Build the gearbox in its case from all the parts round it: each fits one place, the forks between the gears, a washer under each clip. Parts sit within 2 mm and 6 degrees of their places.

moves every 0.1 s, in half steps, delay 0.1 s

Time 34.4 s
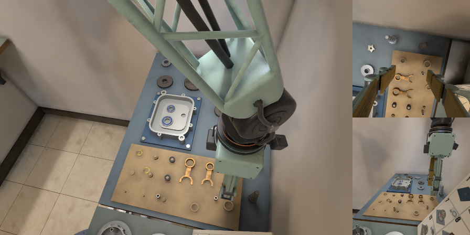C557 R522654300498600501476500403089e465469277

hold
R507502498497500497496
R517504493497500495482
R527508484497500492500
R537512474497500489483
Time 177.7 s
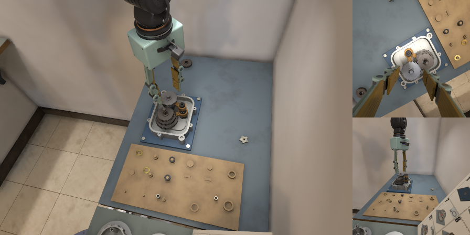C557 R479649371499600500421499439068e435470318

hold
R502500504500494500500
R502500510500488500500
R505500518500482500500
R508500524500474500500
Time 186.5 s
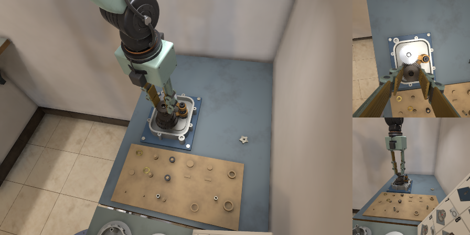C557 R478649358504600505587499450045e433463308

hold
R499502501
hold
hold
hold
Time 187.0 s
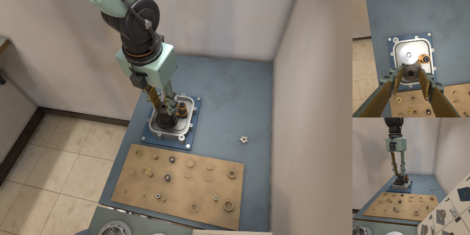C557 R478651358504600505587499450045e434464310

hold
hold
R500500497
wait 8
R500502497
R500504497
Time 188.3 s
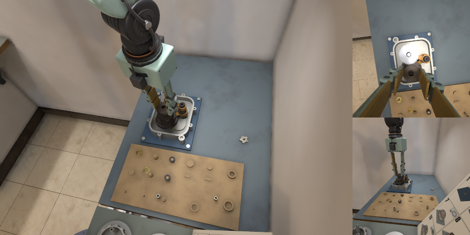C557 R478651358504600506587499450045e434464309

R500504500
R500504500
R500504500
R500504500
hold
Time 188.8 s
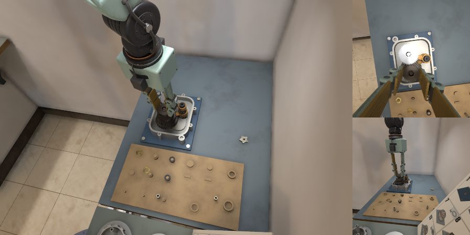C557 R478652358504600506587499450045e435465310

R500502500
hold
hold
hold
R500500500
R500504500
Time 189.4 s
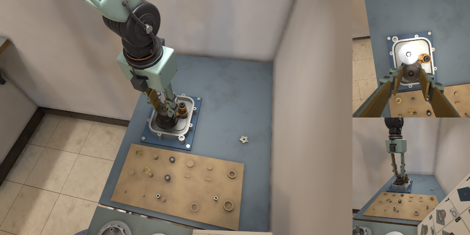C557 R478653358504600506587499450045e435465310

R500506500
R500508500
R500510500
R500512500
R497510500
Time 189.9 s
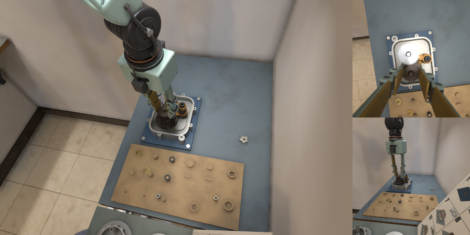C557 R478655358504600506587499450045e436466311

R499506499
R500506500
hold
hold
hold
